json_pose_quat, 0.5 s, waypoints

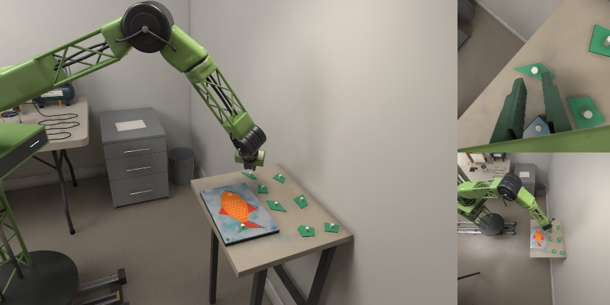R 1010 229 53, 10 56 -82, 98 -17 0, 22. Base. Camera 932 -793 695, -1 87 -49, 100 5 6
{"arm": {"position": [1.010, 0.229, 0.053], "rotation": [0.194, -0.731, -0.613, -0.230], "gripper": 0.022}, "base": [0.000, 0.000, 0.000]}

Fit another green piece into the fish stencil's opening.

{"arm": {"position": [1.015, 0.259, 0.008]}}
